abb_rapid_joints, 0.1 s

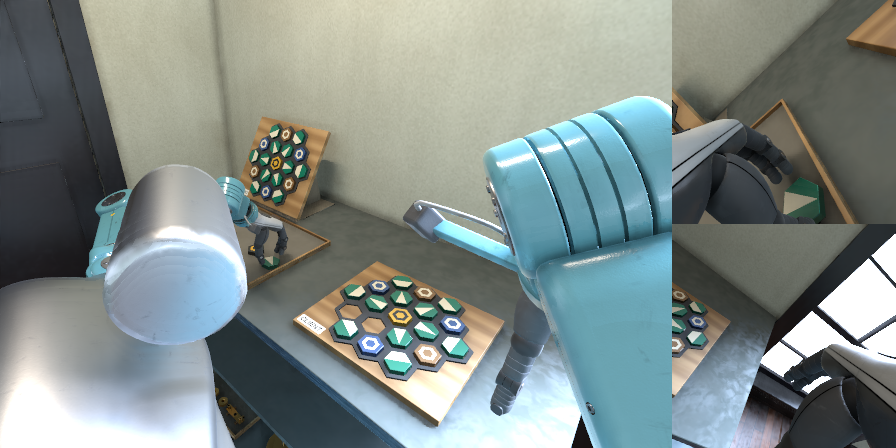R joints 157 59 -66 106 100 -115 50, 482 -297 296, 0 0 -100, 100 0 0, 96, tips 15 -12 123, 21 106 124, 4 106 125. L joints 106 87 -60 136 69 -89 66, 515 371 40, 0 0 -100, -94 -33 0, 48, tips 15 -15 124, 22 -78 125, 4 -78 125. Torso joints 25. Base. Camera 199 -374 550, 51 73 -46, 83 -56 3
T_ROB_R: MoveAbsJ [157.1,58.9,-66.0,106.2,100.1,-115.3,50.0], vmax, fine, tool0;
T_ROB_R: g_MoveTo 96.0;
T_ROB_R: Set_thumb [15.1,-11.9,123.1];
T_ROB_R: Set_index [21.2,105.6,124.3];
T_ROB_R: Set_middle [4.1,106.2,125.3];
T_ROB_L: MoveAbsJ [105.6,87.1,-60.1,136.3,69.3,-89.4,65.9], vmax, fine, tool0;
T_ROB_L: g_MoveTo 47.7;
T_ROB_L: Set_thumb [15.4,-15.3,124.3];
T_ROB_L: Set_index [21.5,-77.7,125.2];
T_ROB_L: Set_middle [4.1,-78.4,125.0];
Set_torso [25.1];
Set_base [0.0,0.0,0.0];

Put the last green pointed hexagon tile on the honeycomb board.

T_ROB_L: MoveAbsJ [105.6,87.1,-60.1,136.4,69.2,-89.4,66.0], vmax, fine, tool0;
T_ROB_L: g_MoveTo 50.6;
T_ROB_L: Set_thumb [15.4,-13.3,124.3];
T_ROB_L: Set_index [21.5,-79.7,125.2];
T_ROB_L: Set_middle [4.1,-80.4,125.0];
Set_base [0.0,0.1,0.0];
